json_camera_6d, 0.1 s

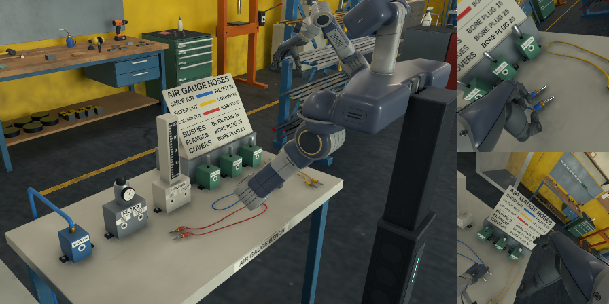R 219 -311 1494, -1 90 43, -75 -30 60, 96, tips 15 -12 123, 21 106 124, 4 106 125, -13 107 122, -28 104 102. L 187 138 1634, 6 88 47, 56 36 -74, 10, tips 18 -29 106, 18 -65 107, 6 -44 74, -10 -40 66, -21 -39 60. Base. Camera 850, 1 -90 -43
{"right": {"position": [0.219, -0.311, 1.494], "rotation": [-0.667, 0.313, -0.676, -0.745, -0.296, 0.598], "gripper": 0.096, "thumb": [0.015, -0.012, 0.123], "index": [0.021, 0.106, 0.124], "middle": [0.004, 0.106, 0.125], "ring": [-0.013, 0.107, 0.122], "little": [-0.028, 0.104, 0.102]}, "left": {"position": [0.187, 0.138, 1.634], "rotation": [0.827, -0.307, 0.471, 0.559, 0.364, -0.745], "gripper": 0.010, "thumb": [0.018, -0.029, 0.106], "index": [0.018, -0.065, 0.107], "middle": [0.006, -0.044, 0.074], "ring": [-0.010, -0.040, 0.066], "little": [-0.021, -0.039, 0.060]}, "base": [0.000, 0.000, 0.000]}

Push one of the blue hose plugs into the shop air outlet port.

{"right": {"position": [0.219, -0.311, 1.494], "rotation": [-0.667, 0.313, -0.676, -0.745, -0.297, 0.597], "gripper": 0.096, "thumb": [0.015, -0.012, 0.123], "index": [0.021, 0.106, 0.124], "middle": [0.004, 0.106, 0.125], "ring": [-0.013, 0.107, 0.122], "little": [-0.028, 0.104, 0.102]}, "left": {"position": [0.188, 0.153, 1.647], "rotation": [0.812, -0.316, 0.490, 0.581, 0.356, -0.732], "gripper": 0.010, "thumb": [0.018, -0.029, 0.106], "index": [0.018, -0.065, 0.107], "middle": [0.005, -0.043, 0.074], "ring": [-0.010, -0.040, 0.067], "little": [-0.021, -0.039, 0.060]}, "base": [0.000, 0.000, 0.000]}
